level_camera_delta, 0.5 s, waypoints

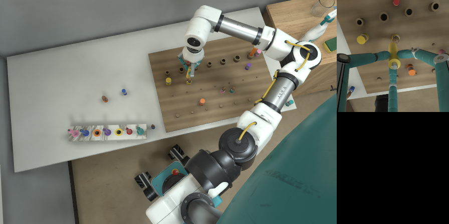R 96 1037 474, 0 100 0, 88 0 -47, 14, tips 0 -12 198, 13 8 199, -12 7 199. Base. Camera 1212, 0 97 26, 100 0 0

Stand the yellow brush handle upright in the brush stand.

R324498411500500500486t500514495i477489490m523488490 B500500500
